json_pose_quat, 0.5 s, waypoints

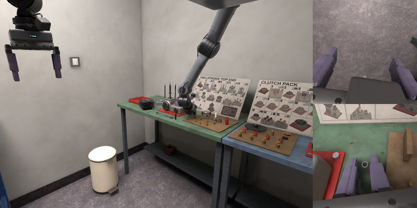R 391 -470 19, 19 -80 -57, -97 -23 0, 21. L 325 458 361, 0 0 -100, 0 -100 0, 94. Base. Camera -284 555 403, 70 -67 -25, -69 -72 -1
{"right": {"position": [0.391, -0.470, 0.019], "rotation": [0.286, 0.694, -0.551, 0.364], "gripper": 0.021}, "left": {"position": [0.325, 0.458, 0.361], "rotation": [0.000, -1.000, 0.000, 0.000], "gripper": 0.094}, "base": [0.000, 0.000, 0.000]}

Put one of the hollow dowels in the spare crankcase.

{"right": {"position": [0.391, -0.470, 0.035], "rotation": [0.285, 0.695, -0.551, 0.363], "gripper": 0.007}}
